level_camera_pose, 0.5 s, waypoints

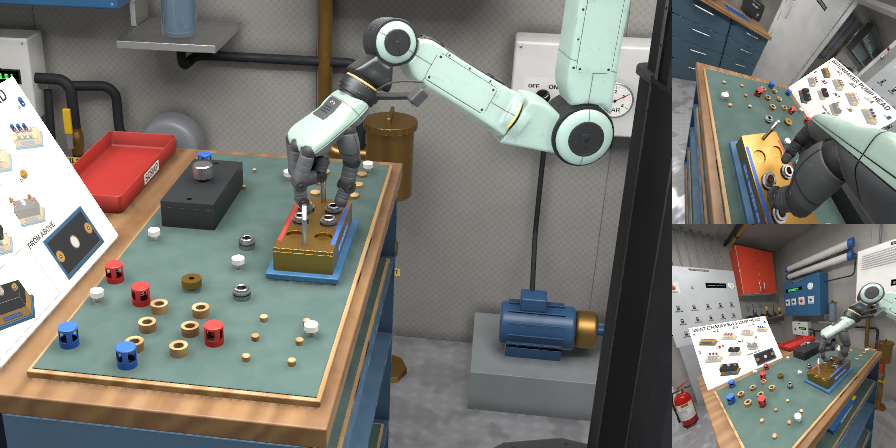R -15 618 1391, -1 100 -1, -86 -2 -50, 24, tips 19 26 148, 20 86 149, 8 52 84, -13 49 77. Base. Camera 720, 0 43 90, 100 -1 0
R496655598499600499414498450024t500500500i500500500m500500500r500500500 B500500500

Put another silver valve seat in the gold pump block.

R474654601499600500402499478022t500502500m500500505r500500502
